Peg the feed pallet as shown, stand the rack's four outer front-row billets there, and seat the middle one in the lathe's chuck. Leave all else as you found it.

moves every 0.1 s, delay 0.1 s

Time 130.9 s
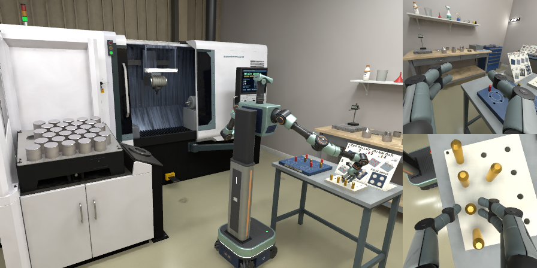C515 R787720734484590542593500536029t500476645i512522647m488522647e721643726 L694655925600500502502501400066t500542645i512459647m488459647e564671890

Rt500504501i500495500m500495500
Rt500504501i500495500m500495500
Rt500504500i500495500m500495500
Rt500506500i500495500m500495500
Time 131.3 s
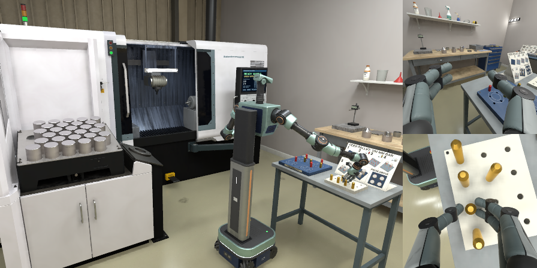C515 R787720734484590542593500536019t500480646i512516647m488517647e721643726 L694655925600500502502501400066t500542645i512459647m488459647e564671890

Rt500506500i500495500m500499500
Rt500503500i500495500m500501500
Rt500500499i500494500
Rt500504498i500497498m500495498
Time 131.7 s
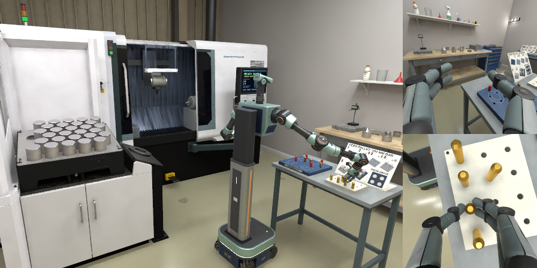C515 R787720734484590542593500536013t500484646i512512647m488516647e721643726 L693655925600500502502501400066t500542645i512459647m488459647e564671890

Rt500508497i500496497m500493498
Rt500507498i500498498m500495499
Rt500507498i500496499m500495499
Ri500495498
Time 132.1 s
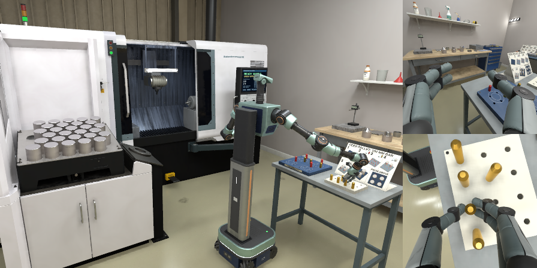C515 R787720734484590541593500536012t500485646i512512647m488515647e721643726 L694655925600500502502501400066t500542645i512459647m488459647e564671890

Rt500507498m500494498
R499493500
R499484500t500507497
R499470500
R497458500t500508497m500493498
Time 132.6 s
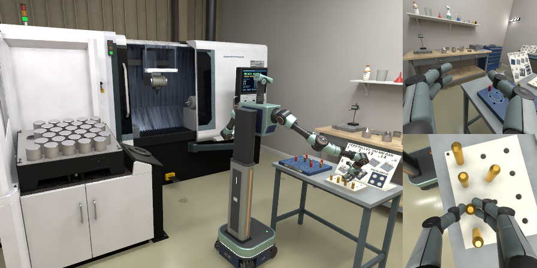C515 R787718734484590541593500536011t500485646i512512646m488515647e720642724 L694655925600500502502501400066t500542645i512459647m488459647e564671890

R494453509500499500500i500494498
R490455525t500509497m500492497
R485466544500498500500
R481482559500497500500
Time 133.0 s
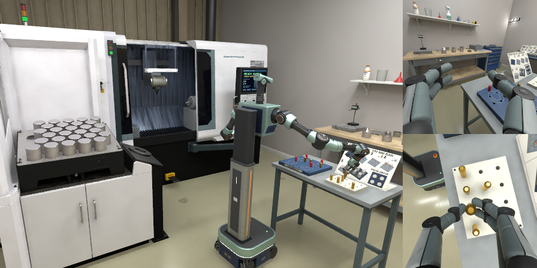C515 R786701739484590541593500537011t500485645i512511646m488515647e716635712 L694655925600500501501501400066t500542645i512459647m488459647e564671890

R479493568500496500500
R479497571500496499500
R479498571500497499500
R478498572500497499500
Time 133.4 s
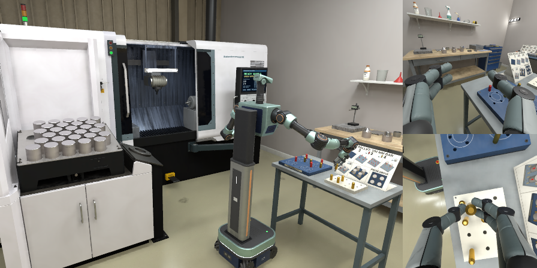C515 R778697764482590539591501541010t500485646i512511646m488515647e714638713 L694655925600500502502501400066t500542645i512459647m488459647e564671890

R477498573500497500500
R477499571500496500500
R478500569500496499500
R478500568500497499500
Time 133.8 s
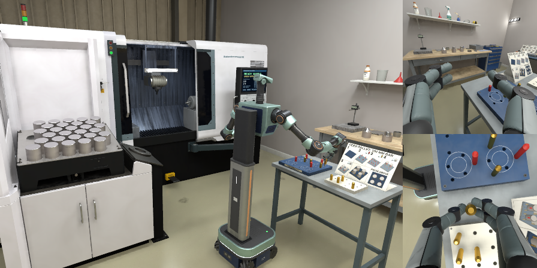C515 R769697794481591537589500545010t500485646i512511646m488515647e713655730 L694655925600500502502501400066t500542645i512459647m488459647e564671890

R477499569500497499500
R477499569499496499500
R476498570499496499500
R477498570499497500500
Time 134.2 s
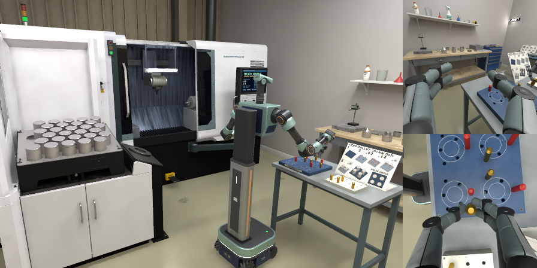C515 R761697822480591536587499550010t500486646i512511646m488515647e709668758 L694655925600500502502501400066t500542645i512459647m488459647e564671890

R477498570500497500500
R478497569500496499500
R478496569500496499500
R480496567499497499500
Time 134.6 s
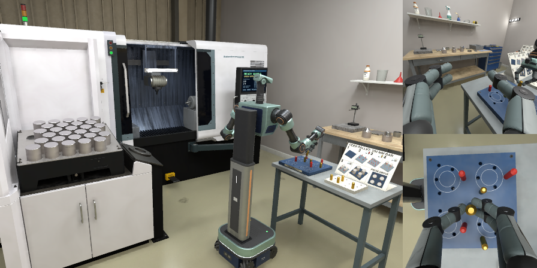C515 R751697851478592534584500554010t500486646i512511646m488515647e702668787 L693656925600500502502501400066t500542645i512459647m488459647e564671890

R481499566499497499500m500491497
R482507559500497499500
R485517545500498499500
R491529524
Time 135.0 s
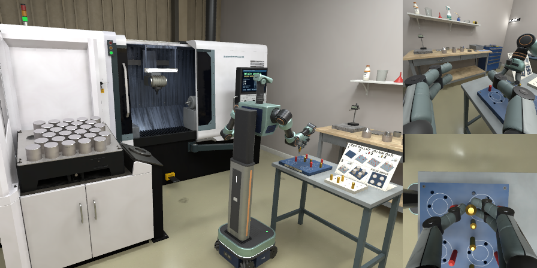C515 R744698878477592531581500558010t500486646i512510646m488515647e698659808 L693656926600500502502501400066t500542645i512459647m488459647e564671890

R497532507
R500526498
R501516497
R500507498
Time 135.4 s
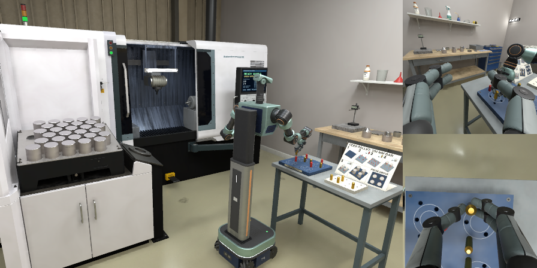C515 R741708885478593530581500559010t500486646i512510646m488515647e697657811 L693656926600500502502501400066t500542645i512459647m488459647e564671890

R500501499
hold
hold
hold
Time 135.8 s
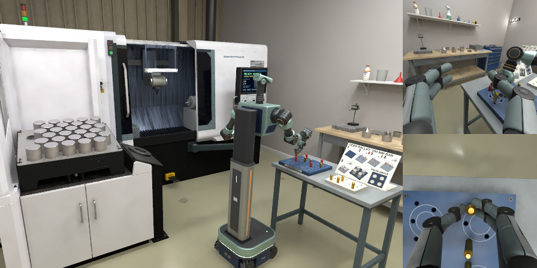C515 R741712885478592531581500559010t500486646i512510646m488515647e697657811 L693656925600500502502501400066t500542645i512459647m488459647e564671890

hold
R500499497
R501499496t500508497i500496498m500490496
hold
hold
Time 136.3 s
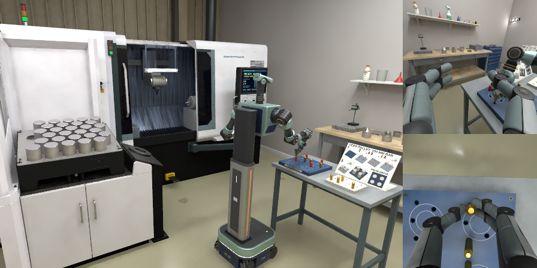C515 R742712885478592531581500558010t500486646i512510646m488515647e697658811 L693656925600500502502501400066t500542645i512459647m488459647e564671890

hold
R499499499500499499500
R497500500499499498500
R496501501498500496500
R496502501497501496500
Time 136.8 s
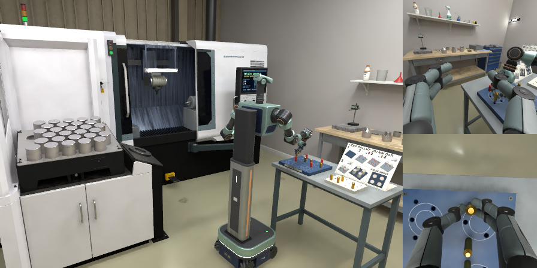C515 R742712885479593530581499559010t500486646i512510646m488515647e697658811 L693656925600500502502501400066t500542645i512459647m488459647e564671890

R496503501498500496500
R498504500
R500504499
R500504498
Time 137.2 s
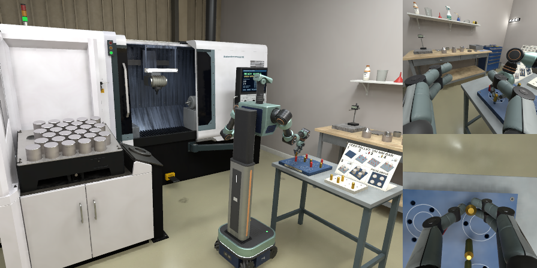C515 R740714886484595528581497559010t500486646i512510646m488515647e694658812 L693656925600500502502501400066t500542645i512459647m488459647e564671890

R500504498
R500505498
R500505499
R499505499
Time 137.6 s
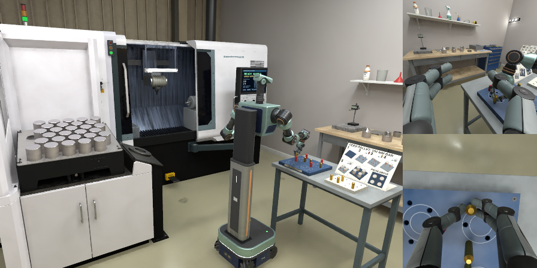C515 R741716885484595528581497559010t500486646i512510646m488515647e694658812 L693656925600500502502501400066t500542645i512459647m488459647e564671890

R499504499
R499504498
R499504498
hold
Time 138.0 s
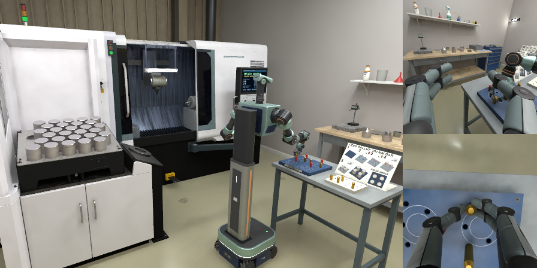C515 R741719886484595528581497559010t500486646i512510646m488515647e695658812 L693656925600500502502501400066t500542645i512459647m488459647e564671890

hold
R499499499i500497499m500490496
hold
hold
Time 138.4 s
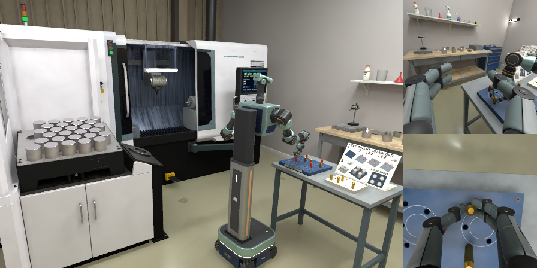C515 R741719885484595528581497559010t500486646i512510646m488515647e695658812 L693656925600500502502501400066t500542645i512459647m488459647e564671890

hold
hold
hold
Rt500504498i500498499m500495498
Rt500499500i500499500m500499500
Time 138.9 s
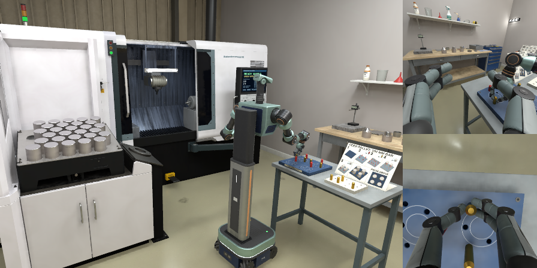C515 R740719886484595528581497559011t500485646i512511646m488515647e695658812 L693655925600500502502501400066t500542645i512459647m488459647e564671890

Rt500498500i500502500m500501500
Rt500497500i500503500m500503500
Rt500497500i500505500m500504500
Rt500493500i500510500m500508500
Rt500490500i500514501m500512500
Rt500491500m500508500
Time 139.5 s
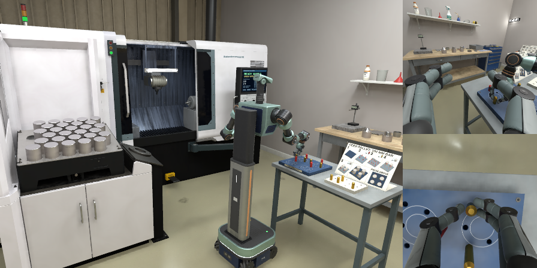C515 R740719886484595528581497559020t500481646i512516646m488520647e694658812 L693656925600500502502501400066t500542645i512459647m488459647e564671890

Ri500507500m500504500
Ri500503500
hold
hold
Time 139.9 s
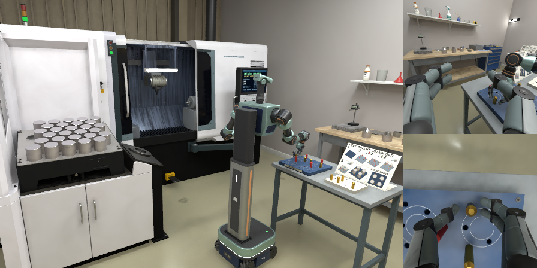C515 R740719886484595528581497559038t500472646i512527647m488527647e694658812 L693656925600500502502501400066t500542645i512459647m488459647e564671890

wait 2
R500491499
R499478499
R500466495500503500500
R502460486500507500500
R505464471501515500500
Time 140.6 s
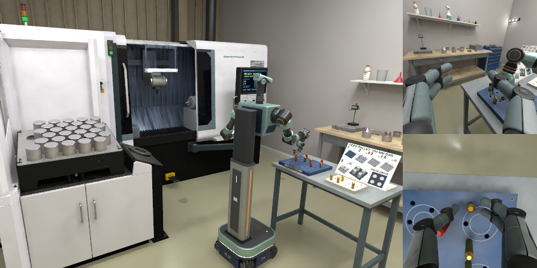C515 R741712885484595528581497558038t500472646i512527647m488527647e693659812 L693656925600500502502501400066t500542645i512459647m488459647e564671890

R508475455501524500500
R510486446502530500500
R511489444502531500500
R511489443502532500500
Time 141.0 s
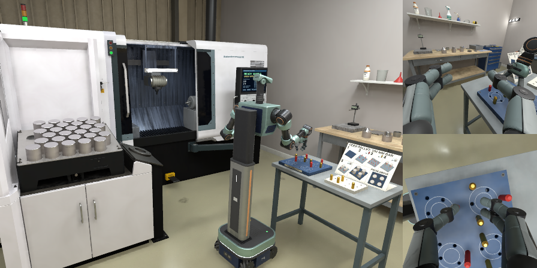C515 R744701870494594533595495531038t500472646i512527647m488527647e688668802 L693655925600500501501501400066t500542645i512459647m488459647e564671890

R511490444502532500500
R511490444502532500500
R511490443502532500500
R512490443502532500500
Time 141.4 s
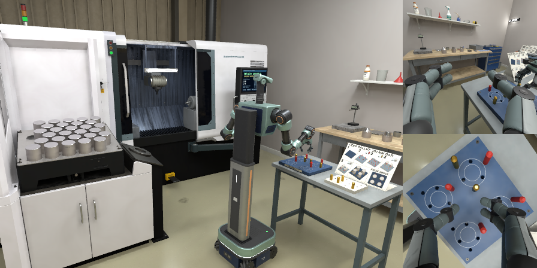C515 R748697850508593536600494492038t500472646i512527647m488527647e685677784 L693655925600500501501501400066t500542645i512459647m488459647e564671890

R512491446502532500500
R511491447502532500500
R510490446502532500500
R511489446503532500500
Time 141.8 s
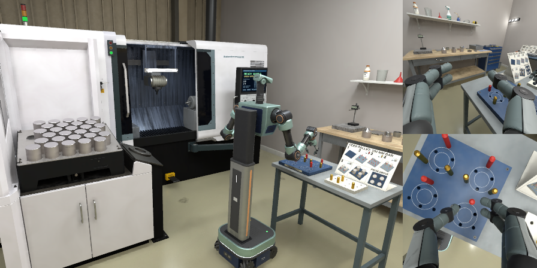C515 R753693824526592530583495444038t500472646i512527647m488527647e688679760 L693655925600500501501501400066t500542645i512459647m488459647e564671890

R512488447503532500500
R511488449502530500500
R510491455502527500500
R508493463501522500500
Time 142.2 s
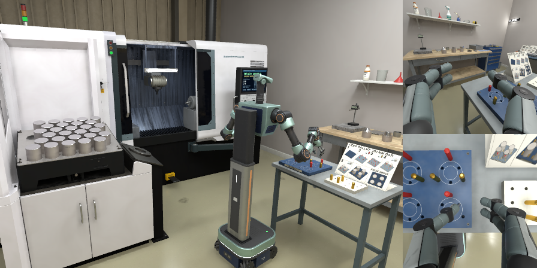C515 R758688802537591520551498414038t500472646i512527647m488527647e696668732 L693655925600500501501501400066t500542645i512459647m488459647e564671890

R505495474501515500500
R502496485501509500500
hold
hold
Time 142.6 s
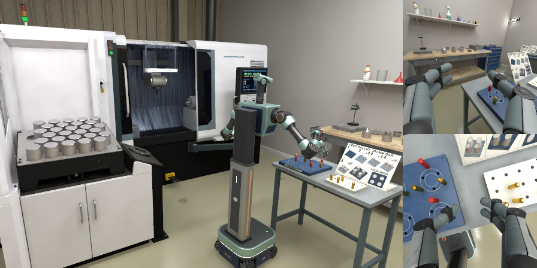C515 R760686791541591512530499404038t500472646i512527647m488527647e702655717 L693655925600500501501501400066t500542645i512459647m488459647e564671890

hold
hold
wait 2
R499499500
hold
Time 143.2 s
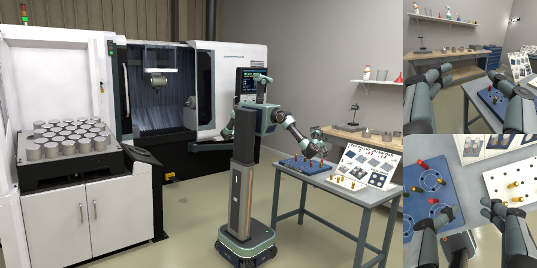C515 R760686791541591512529499404038t500472646i512527647m488527647e702654716 L693655925600500502502501400066t500542645i512459647m488459647e564671890

hold
hold
B497500502
B488499508
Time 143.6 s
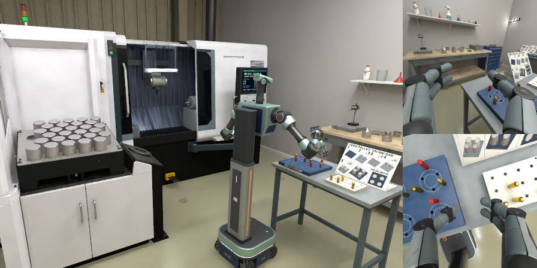C515 R760686791541591512529499404038t500472646i512527647m488527647e702655717 L693655925600500502502501400066t500542645i512459647m488459647e564671890

B474497516
B459495524
R494496495500500499500 B448494531
B440492536
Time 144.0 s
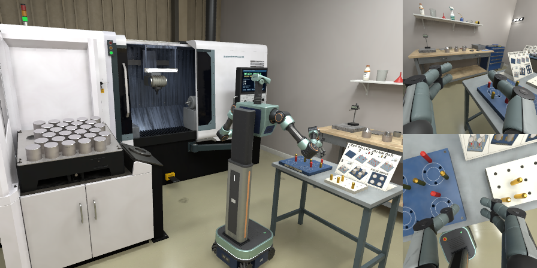C515 R753687791540591513534499406038t500472646i512527647m488527647e699654713 L679656921600500507507501400066t500542645i512459647m488459647e553671882

B436491539
B435491540
B437492540
B444493535
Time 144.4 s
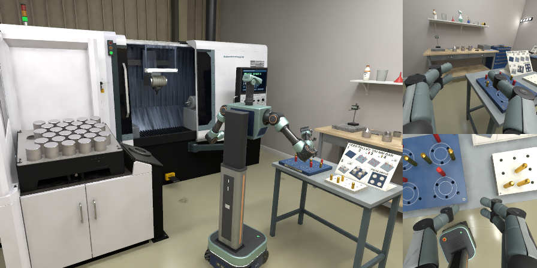C515 R734686786539590518544499410038t500472646i512527647m488527647e689655705 L646655908598500518518501402066t500542645i512459647m488459647e527671856

B452494530
B464496523
B477497515
hold
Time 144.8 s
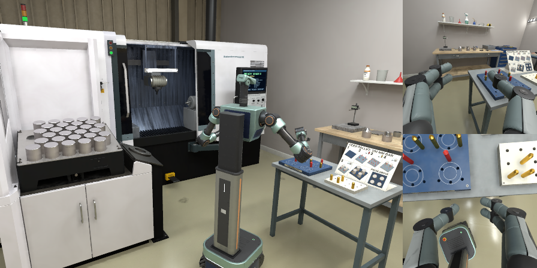C515 R721686782537590521551499414038t500472646i512527647m488527647e682656699 L623655897597499526526501403066t500542645i512459647m488459647e509671834

hold
hold
hold
hold
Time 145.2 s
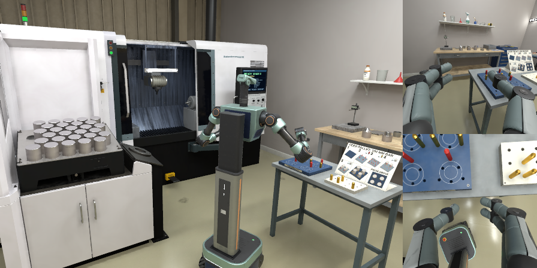C515 R721687783537591521551499414038t500472646i512527647m488527647e682656698 L623656897597500526526501403066t500542645i512459647m488459647e507671831

hold
hold
hold
hold
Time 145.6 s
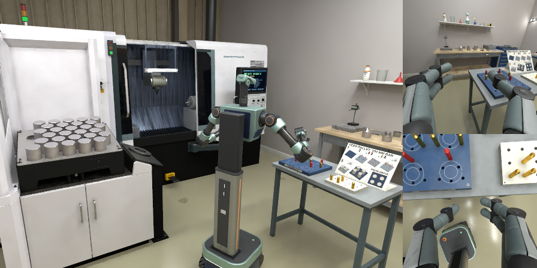C515 R721686783537590521551499414038t500472646i512527647m488527647e682655697 L623655897597500526526501403066t500542645i512459647m488459647e506671831

hold
R501499498
R509502494500503500500
R522506490500506500500
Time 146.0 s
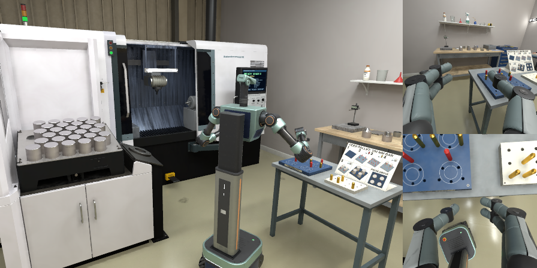C515 R722686783537591521551499414038t500472646i512527647m488527647e682655697 L623655897597500526526501403066t500542645i512459647m488459647e506671831

R538510484500510500500
R550513479500513499500
R558515476501515499500
R558515476501515499500
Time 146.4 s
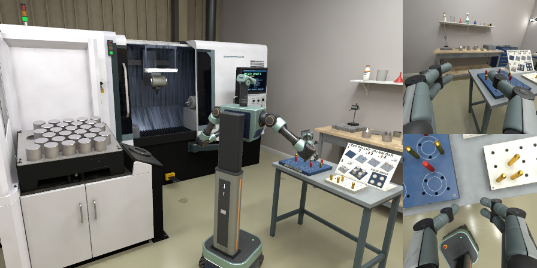C515 R738691776540591515538499407038t500472646i512527647m488527647e686649695 L623655897597500526526501403066t500542645i512459647m488459647e506671831

R559514475501515499500
R559514476500515499500
R560514475500515498500
R560515475500515498500
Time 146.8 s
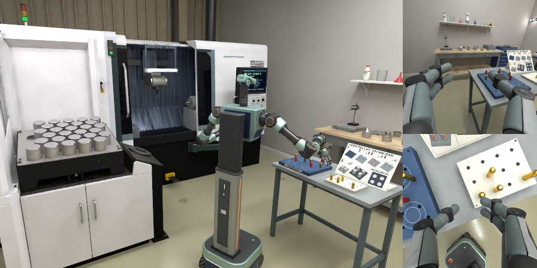C515 R763698766542590507517499401038t500472646i512527647m488527647e690648698 L623655897597500526526501403066t500542645i512459647m488459647e506671831

R556515477500515498500
R552517480500514499500
R538521485500510499500
R524526490500506499500
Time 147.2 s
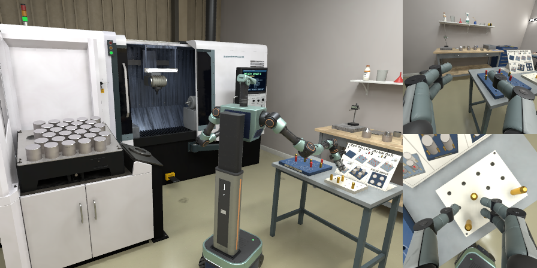C515 R783704758544590499499500400038t500472646i512527647m488527647e693652713 L623655897597500526526501403066t500542645i512459647m488459647e506671831

R510529495
R502528499
R499523500
R499517500500501499500
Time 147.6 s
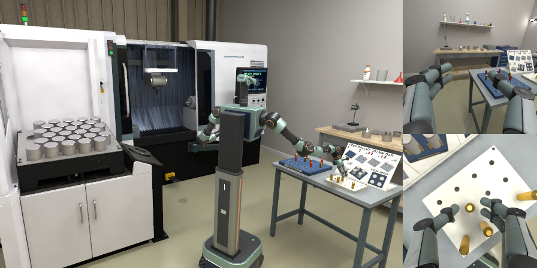C515 R790717755544590497494500400038t500472646i512527647m488527647e694653722 L623655897597500526526501403066t500542645i512459647m488459647e506671831

R499509500
hold
hold
hold
hold
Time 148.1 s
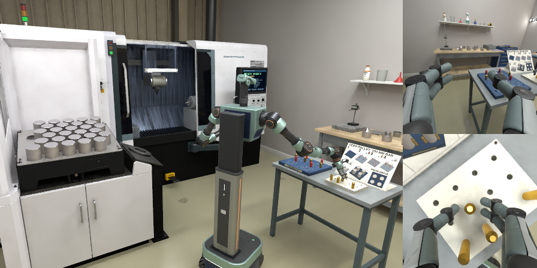C515 R790720755544590497493500400038t500472646i512527647m488527647e694654724 L623655897597500526526501403066t500542645i512459647m488459647e506671831

hold
R498498500
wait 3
Rt500505500i500495500m500494500
hold
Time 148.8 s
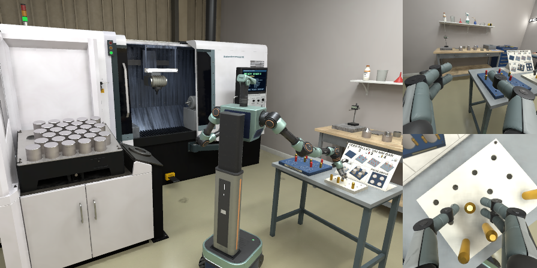C515 R790720755544590497493500400038t500472646i512527647m488527647e693655724 L623655897597500526526501403066t500542645i512459647m488459647e506671831

Rt500506500i500495500m500494500
Rt500505500i500495500m500494500
Rt500505500i500495500m500494500
Rt500505500i500495500m500494500
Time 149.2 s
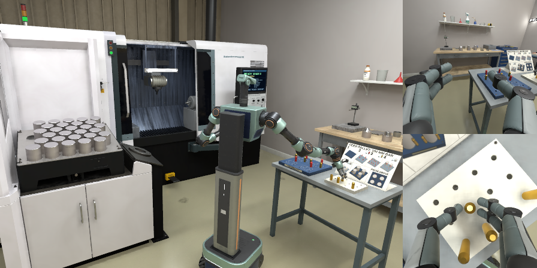C515 R790720755544590497493500400024t500479646i512521647m488520647e693655724 L623655897597500526526501403066t500542645i512459647m488459647e506671831

Rt500505500i500495500m500494500
Rt500505500i500495500m500494500
Rt500505500i500495500m500494500
Rt500500499i500495500m500499500
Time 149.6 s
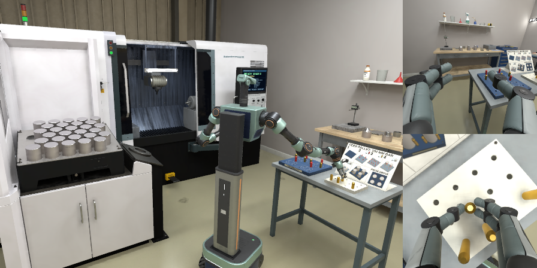C515 R790720755544590497493500400014t500483646i512515647m488514647e693655724 L623655897597500526526501403066t500542645i512459647m488459647e506671831

Rt500502499i500499500m500497499
Rt500506498i500498499m500495498
Rt500510497i500496498m500493497
R499499500t500509497
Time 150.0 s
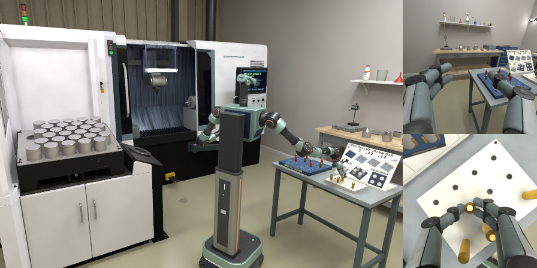C515 R790720755544590497493500400013t500484646i512514647m488514647e693655724 L623655897597500526526501403066t500542645i512459647m488459647e506671831

hold
hold
R499494499
R500486500
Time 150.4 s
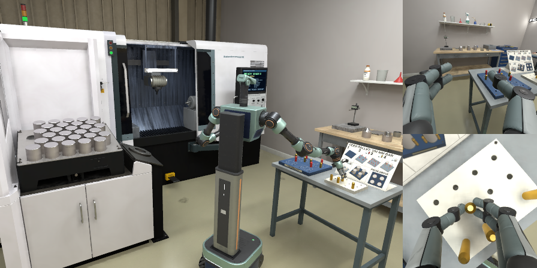C515 R790720755544590497493500400012t500485646i512513647m488513647e694655724 L623655897597500526526501403066t500542645i512459647m488459647e506671831

R500474500
R499464499
R494455504
R487450512t500508497i500494498m500493498
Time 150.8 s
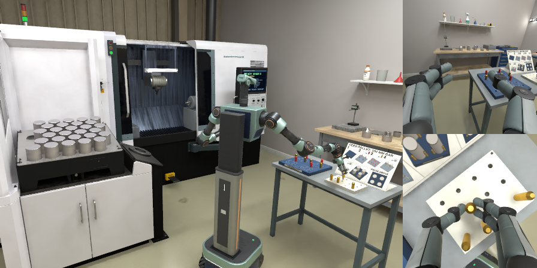C515 R790710755544590496493500400011t500485646i512514647m488513647e694653720 L623655897597500526526501403066t500542645i512459647m488459647e506671831

R476458526500499501500t500509496i500493497m500492497
R465476538500500502500
R455492548500500503500
R452499549t500509497
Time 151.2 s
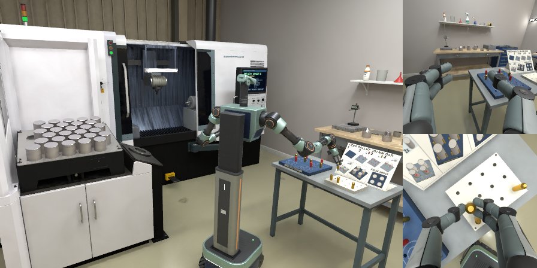C515 R779697767543590497493500400011t500485645i512513646m488513647e694652718 L623655897597500526526501403066t500542645i512459647m488459647e506671831

R452500548500500502500
R452500547500500502500
R452498548500500502500
R454498548500500502500
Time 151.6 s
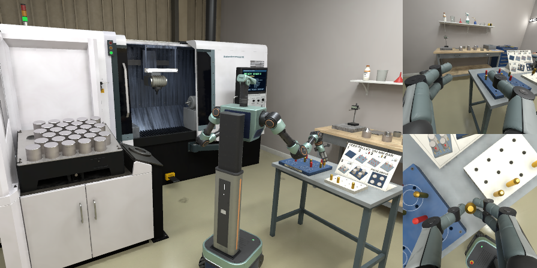C515 R760697787541591497493499400011t500485646i512513646m488513647e686662730 L623655897597500526526501403066t500542645i512459647m488459647e506671831

R457503545501500502500
R464511536500500502500
R475521523
R487529511
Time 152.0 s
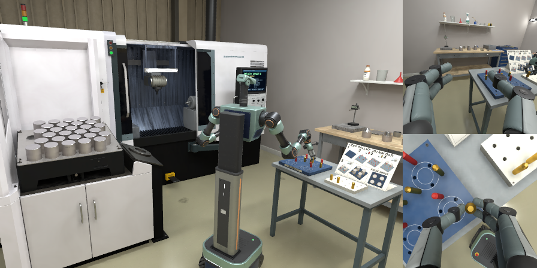C515 R744700804538592497493499400011t500485646i512513646m488513647e675670747 L623656897597500526526501403066t500542645i512459647m488459647e506671831

R496529502
R499522499
R499513498
R499505499
